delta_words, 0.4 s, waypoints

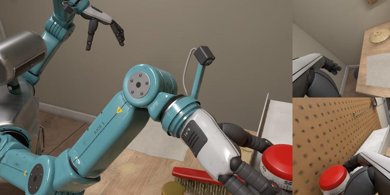R 160 267 263, 90 41 -16, -17 0 -99, 86, tips 15 -4 124, 21 97 126, 4 97 125. L -158 299 942, 0 100 0, -95 0 -31, 96, tips 15 12 123, 21 -106 124, 4 -106 125. Camera 642, -2 48 88, 100 5 0

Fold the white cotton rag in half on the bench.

R left 41 up 24 away 6 tipaway 0 open 1t500500500i500500500m500501500 L right 0
